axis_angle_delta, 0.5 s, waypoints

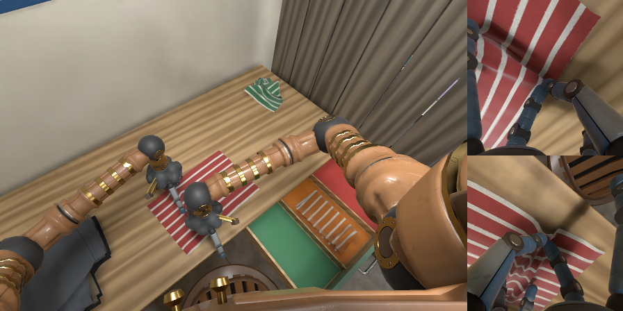R 372 13 858, 0 0 -100, -25 97 0, 0, tips 0 -10 179, 121 0 175, 0 9 179, -122 0 175. L 571 127 859, 0 0 -100, -25 97 0, 0, tips 0 7 179, 122 0 175, 0 -8 179, -125 0 174. Base. Head -15 57. Camera 105 -17 1738, 52 -14 -84, -26 -97 0

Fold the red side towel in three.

right position: 0.2 -0.1 2.3; rotation: -0.94 0.32 -0.11 0.1; thumb: 0.0 0.9 -0.5; index: -0.5 0.0 0.2; middle: 0.0 -1.4 -0.8; ring: 0.1 0.0 0.1
left position: 0.0 0.0 2.3; rotation: 0.02 1.00 0.06 0.1; thumb: 0.0 -0.9 -0.5; index: -0.3 0.0 0.2; middle: 0.0 1.3 -0.8; ring: -0.4 0.0 -0.3
